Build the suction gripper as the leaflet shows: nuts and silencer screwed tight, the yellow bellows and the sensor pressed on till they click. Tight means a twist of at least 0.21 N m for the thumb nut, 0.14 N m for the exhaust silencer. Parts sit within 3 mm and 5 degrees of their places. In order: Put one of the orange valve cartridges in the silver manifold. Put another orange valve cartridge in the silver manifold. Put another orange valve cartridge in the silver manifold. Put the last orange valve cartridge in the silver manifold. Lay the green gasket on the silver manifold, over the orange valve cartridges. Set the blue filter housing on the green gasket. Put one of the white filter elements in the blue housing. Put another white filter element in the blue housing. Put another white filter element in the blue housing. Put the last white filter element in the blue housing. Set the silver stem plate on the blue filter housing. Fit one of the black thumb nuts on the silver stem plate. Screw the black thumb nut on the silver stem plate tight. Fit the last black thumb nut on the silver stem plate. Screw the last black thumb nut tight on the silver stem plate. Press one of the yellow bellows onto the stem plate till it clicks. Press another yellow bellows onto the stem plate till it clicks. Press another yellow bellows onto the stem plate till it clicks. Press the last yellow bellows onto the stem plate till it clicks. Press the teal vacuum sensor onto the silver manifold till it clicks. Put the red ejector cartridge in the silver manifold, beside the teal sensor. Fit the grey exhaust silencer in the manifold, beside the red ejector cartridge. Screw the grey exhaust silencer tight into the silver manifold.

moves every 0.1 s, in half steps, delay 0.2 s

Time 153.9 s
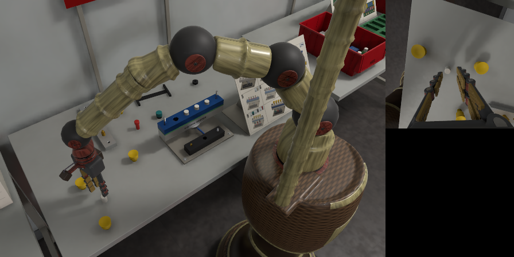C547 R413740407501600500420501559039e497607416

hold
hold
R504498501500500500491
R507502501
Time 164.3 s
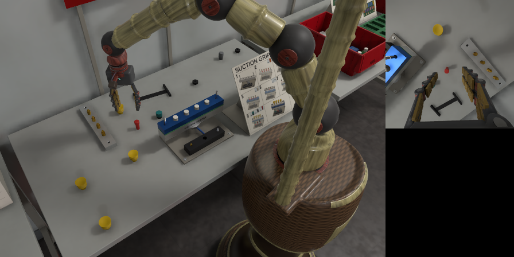C547 R425719490501600500400501504068e508599456

R416538521500458503500
R416538521500456503500
R416538521500456503500
R424538518500460503500
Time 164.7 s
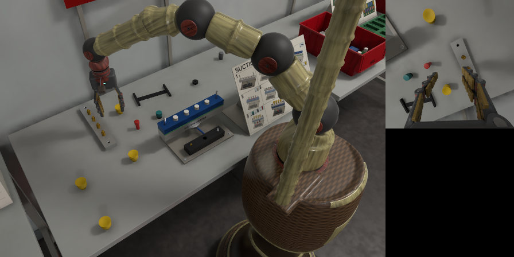C547 R407728494501600500404501473068e495617460

R437540516500466503500
R454534512502476504500
R473528506502484504500
R489516503
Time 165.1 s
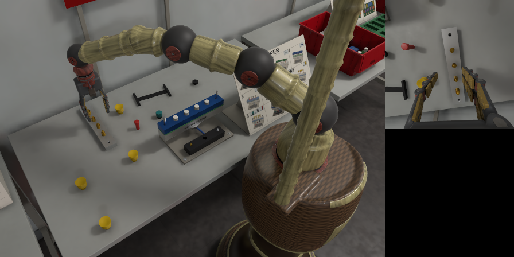C547 R391736498501600499414501448068e485638463

R500506500501496501500
R503500500
R501496499
R503496500
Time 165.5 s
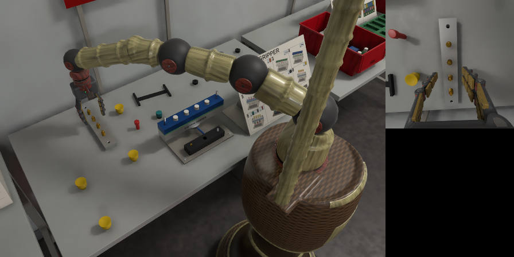C547 R388740498501600500418501443068e484643463

hold
hold
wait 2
R507494498
hold
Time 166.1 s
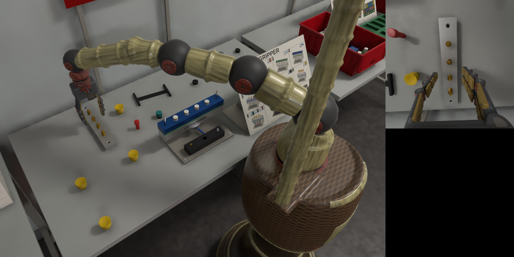C547 R388740499500600500418500443068e484643463

R507494498
hold
hold
R507500498500500500492
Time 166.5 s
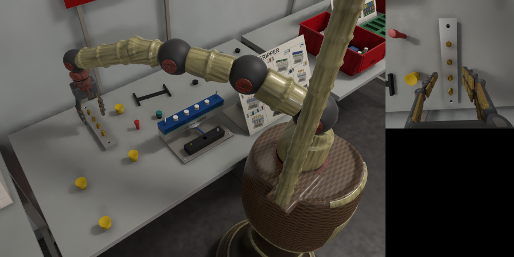C547 R388740498500600500418500443068e484642463

R508506497
R510522495
R510538492
R508546494
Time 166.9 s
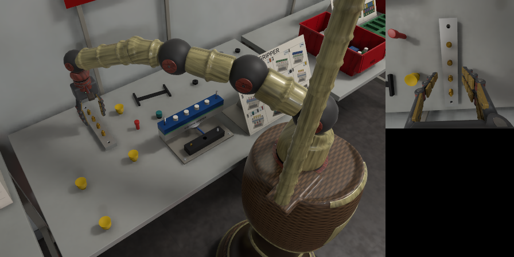C547 R389741498500600500418500443068e484643463

R505538497
R506520500
R506508500
hold
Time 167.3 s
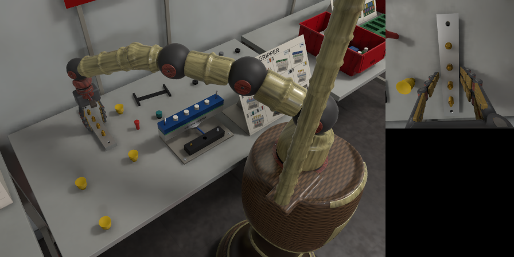C547 R389751497501600500418501443060e483647463

hold
hold
R504496498499500501476
hold
hold
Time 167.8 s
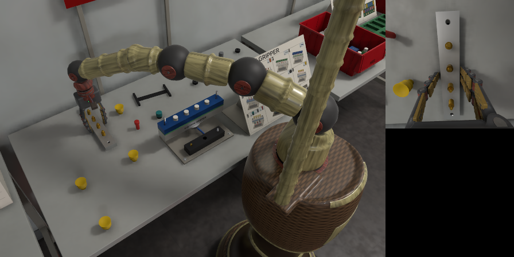C547 R389751497500600500418500443060e483648463

hold
hold
hold
hold
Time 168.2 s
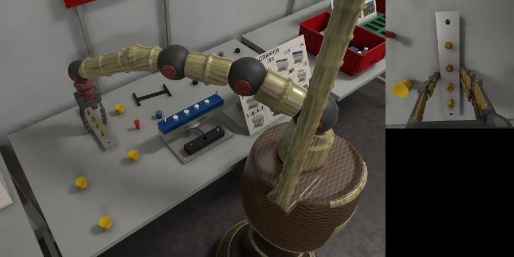C547 R389751497500600500418500443055e483647463

hold
hold
hold
R506494500
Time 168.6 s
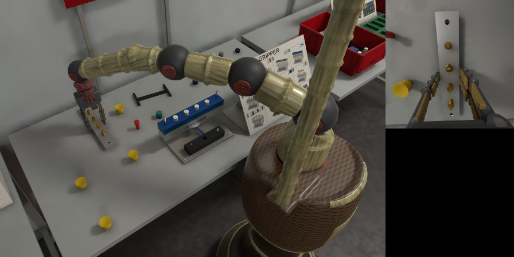C547 R389751497500600500418500443050e483647463

R507490498
R508476500500502500500
R513454498
R527432497501510501500
R549418496501520501500
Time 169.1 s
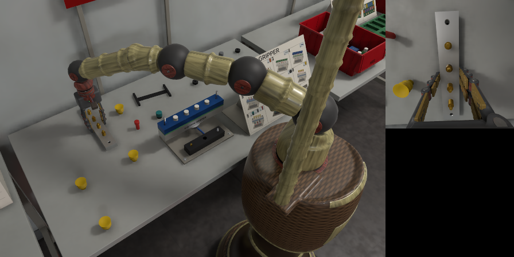C547 R390750497501600500417500444050e484644463

R573424493500528500500
R586434494499534499500
R592446494499536499500
R592448494499538499500
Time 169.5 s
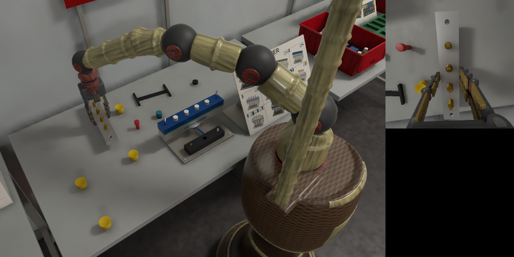C547 R400737496499600501409499458050e493621461

R592448494499538499500
R593446492499538499500
R593446492499538499500
R592446494499538499500
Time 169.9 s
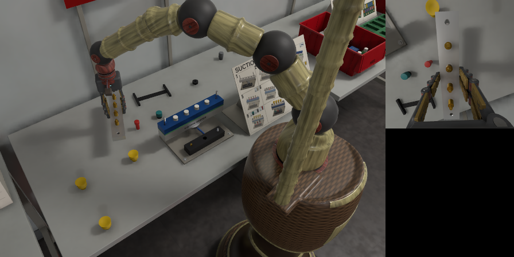C547 R419728495499600500401499484050e506603459

R592448494499538499500
R592448494500538497500
R593448492500538497500
R592448494499538499500
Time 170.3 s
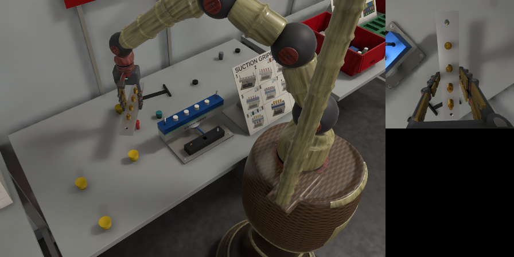C547 R438719494499600500401499512050e520589456

R593450492499538499500
R595450494499538499500
R595452494499538499500
R595462494499538499500
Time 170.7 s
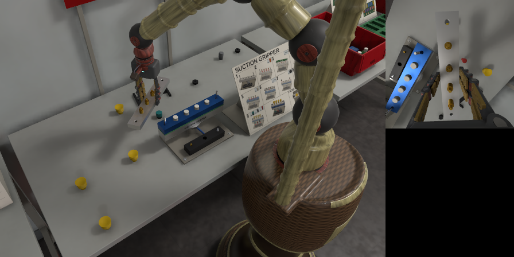C547 R457710492499600500408499539050e535577452

R597472493500540497500
R600482493500542497500
R595490494499540499500
R583498494499534499500
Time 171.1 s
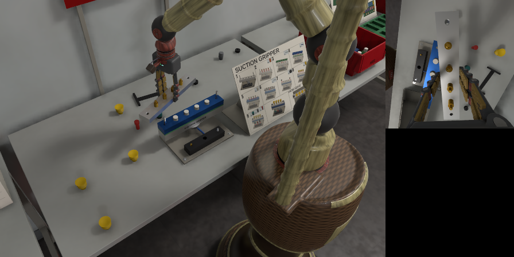C547 R476704491500600500423499564050e550570447

R565504497499526499500
R542508498501516499500
R523508499501508499500
R511504499500504500500
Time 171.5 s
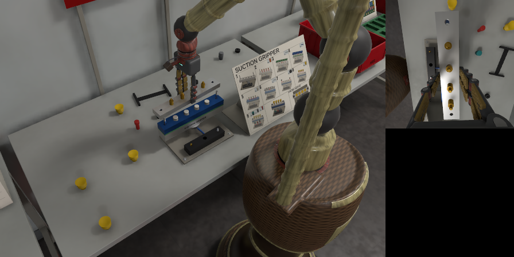C547 R492705490499600499439500579050e557568444

hold
R504492501500500500500
hold
hold
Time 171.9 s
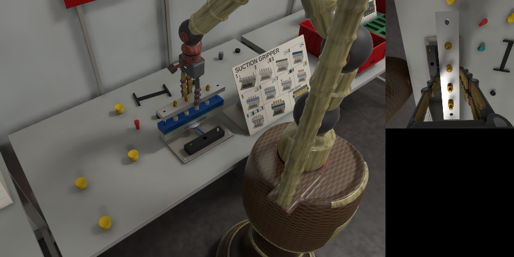C547 R493708490500600500441500581050e557568445

hold
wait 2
R501494501
hold
hold
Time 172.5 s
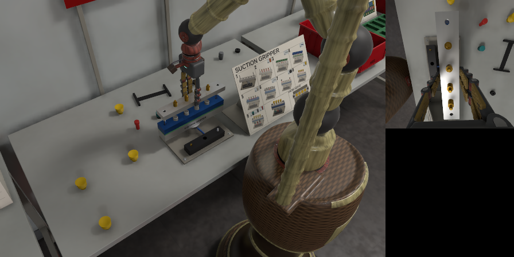C547 R493707490500600500441500581050e557568445

hold
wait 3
R501494499
R501500499
R503504500
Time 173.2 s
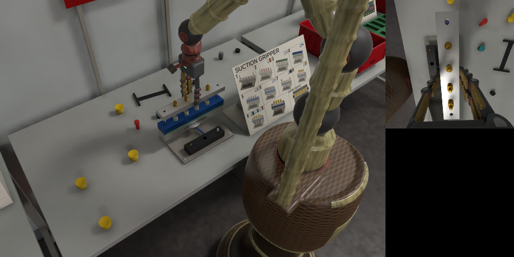C547 R493708490500600500441500581050e557568445

R503504500
R503502500
R503504500
R503504500
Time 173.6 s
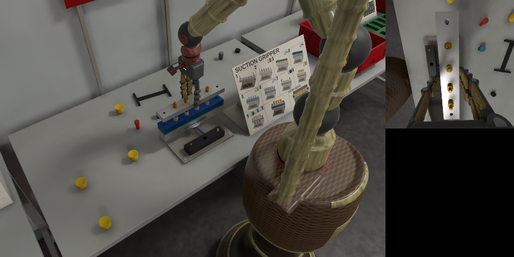C547 R493710490500600500441500581050e556569446

R503504500
R503502500
R503504500
R503504500
